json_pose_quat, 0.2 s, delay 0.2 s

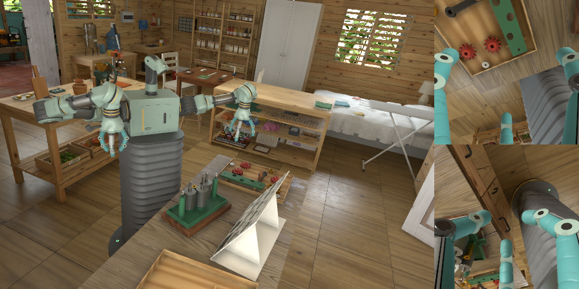R 409 -283 329, 0 0 -100, -96 29 0, 46, tips 0 -31 147, 27 16 147, -27 15 146. L 340 398 288, -1 0 -100, 68 -74 0, 134, tips 0 76 149, 64 -37 149, -64 -37 149. Base. Camera 1519 -488 910, -76 48 -43, 49 87 10
{"right": {"position": [0.409, -0.283, 0.329], "rotation": [0.001, -0.597, 0.802, -0.002], "gripper": 0.046, "thumb": [0.000, -0.031, 0.147], "index": [0.027, 0.016, 0.147], "middle": [-0.027, 0.015, 0.146]}, "left": {"position": [0.340, 0.398, 0.288], "rotation": [0.001, 0.932, 0.363, -0.003], "gripper": 0.134, "thumb": [0.000, 0.076, 0.149], "index": [0.064, -0.037, 0.149], "middle": [-0.064, -0.037, 0.149]}, "base": [0.000, 0.000, 0.000]}

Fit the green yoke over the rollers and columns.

{"right": {"middle": [-0.027, 0.016, 0.146]}, "left": {"position": [0.366, 0.400, 0.240], "rotation": [-0.002, 0.687, 0.727, -0.001], "thumb": [0.000, 0.074, 0.146], "index": [0.065, -0.038, 0.147], "middle": [-0.065, -0.038, 0.147]}}
